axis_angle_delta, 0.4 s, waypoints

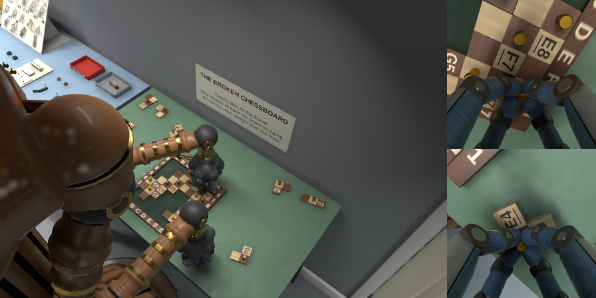R 297 -251 40, 1 0 -100, 13 -99 0, 7, tips 0 -13 178, 13 0 179, 0 14 179, -13 0 179. L 543 -82 34, 0 0 -100, 34 94 0, 9, tips 0 14 179, 14 0 178, 0 -15 179, -16 0 178. Base. Camera -51 -607 1202, 51 39 -77, 63 -77 3

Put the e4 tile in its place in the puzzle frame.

right position: 0.9 2.2 3.1; rotation: 0.00 0.02 1.00 16.1; gripper: 0.0; thumb: 0.0 1.1 -0.6; index: -1.8 0.0 -1.1; middle: 0.0 -1.8 -1.2; ring: 1.7 0.1 -1.0
left position: 0.1 0.0 0.3; gripper: 1.9; thumb: 0.0 0.7 0.0; index: 0.7 0.0 0.0; middle: 0.0 -0.7 0.0; ring: -0.7 0.0 0.0
base: 0.0 0.0 0.0
